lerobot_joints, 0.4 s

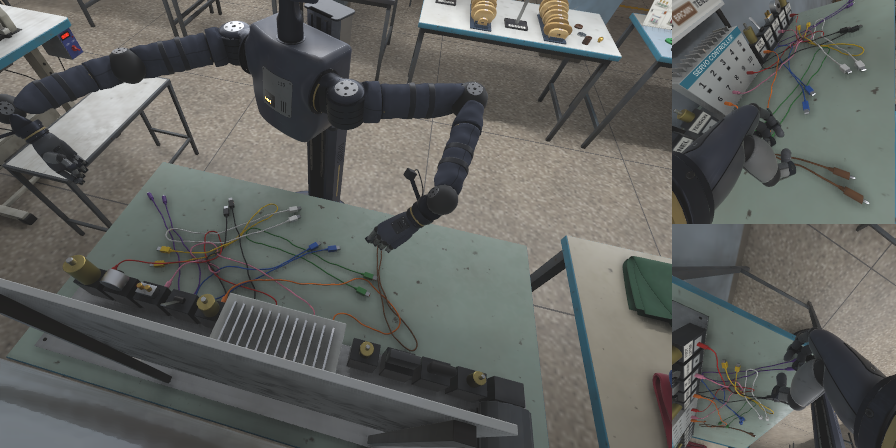R joints 87 29 -83 28 -64 98 -103, 656 -243 154, -24 91 -34, 9 -33 -94, 10, tips 18 29 107, 18 65 108, 6 43 74, -10 41 66, -22 40 59. L joints 83 135 -99 118 125 -58 -48, 201 486 92, -11 -22 -97, -94 35 3, 10, tips 17 -29 106, 18 -65 108, 7 -43 74, -10 -41 66, -21 -39 60. Torso joints 656. Base. Camera 683 678 862, -46 -34 -82, -65 76 5
{"right_j1.pos": 86.5, "right_j2.pos": 28.7, "right_j3.pos": -82.6, "right_j4.pos": 28.2, "right_j5.pos": -64.2, "right_j6.pos": 98.2, "right_j7.pos": -103.0, "right_grip.pos": 11, "right_thumb_x.pos": 17.7, "right_thumb_y.pos": 28.6, "right_thumb_z.pos": 106.7, "right_index_x.pos": 17.9, "right_index_y.pos": 65.0, "right_index_z.pos": 107.9, "right_middle_x.pos": 6.0, "right_middle_y.pos": 43.2, "right_middle_z.pos": 74.2, "right_ring_x.pos": -10.1, "right_ring_y.pos": 40.5, "right_ring_z.pos": 65.8, "right_little_x.pos": -21.7, "right_little_y.pos": 39.6, "right_little_z.pos": 59.4, "left_j1.pos": 82.5, "left_j2.pos": 135.5, "left_j3.pos": -99.1, "left_j4.pos": 118.2, "left_j5.pos": 125.0, "left_j6.pos": -57.8, "left_j7.pos": -48.5, "left_grip.pos": 10, "left_thumb_x.pos": 17.3, "left_thumb_y.pos": -29.1, "left_thumb_z.pos": 106.4, "left_index_x.pos": 18.0, "left_index_y.pos": -64.8, "left_index_z.pos": 107.6, "left_middle_x.pos": 6.6, "left_middle_y.pos": -43.3, "left_middle_z.pos": 73.6, "left_ring_x.pos": -10.2, "left_ring_y.pos": -40.5, "left_ring_z.pos": 65.7, "left_little_x.pos": -20.8, "left_little_y.pos": -39.2, "left_little_z.pos": 59.6, "t1.pos": 656.0, "forward.pos": 0.0, "left.pos": 0.0, "turn_left.pos": 0.0}

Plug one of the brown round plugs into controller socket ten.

{"right_j1.pos": 86.5, "right_j2.pos": 28.7, "right_j3.pos": -82.6, "right_j4.pos": 28.1, "right_j5.pos": -64.2, "right_j6.pos": 98.2, "right_j7.pos": -103.1, "right_grip.pos": 11, "right_thumb_x.pos": 17.4, "right_thumb_y.pos": 28.3, "right_thumb_z.pos": 106.1, "right_index_x.pos": 17.9, "right_index_y.pos": 65.6, "right_index_z.pos": 107.9, "right_middle_x.pos": 5.9, "right_middle_y.pos": 43.5, "right_middle_z.pos": 73.9, "right_ring_x.pos": -10.0, "right_ring_y.pos": 40.5, "right_ring_z.pos": 65.9, "right_little_x.pos": -21.6, "right_little_y.pos": 39.6, "right_little_z.pos": 59.5, "left_j1.pos": 82.3, "left_j2.pos": 133.7, "left_j3.pos": -100.7, "left_j4.pos": 118.1, "left_j5.pos": 123.9, "left_j6.pos": -65.9, "left_j7.pos": -60.6, "left_grip.pos": 10, "left_thumb_x.pos": 17.3, "left_thumb_y.pos": -29.0, "left_thumb_z.pos": 106.4, "left_index_x.pos": 17.2, "left_index_y.pos": -65.4, "left_index_z.pos": 108.1, "left_middle_x.pos": 6.6, "left_middle_y.pos": -43.3, "left_middle_z.pos": 73.7, "left_ring_x.pos": -10.2, "left_ring_y.pos": -40.5, "left_ring_z.pos": 65.4, "left_little_x.pos": -20.6, "left_little_y.pos": -39.2, "left_little_z.pos": 59.7, "t1.pos": 656.0, "forward.pos": 0.1, "left.pos": 0.0, "turn_left.pos": 0.0}
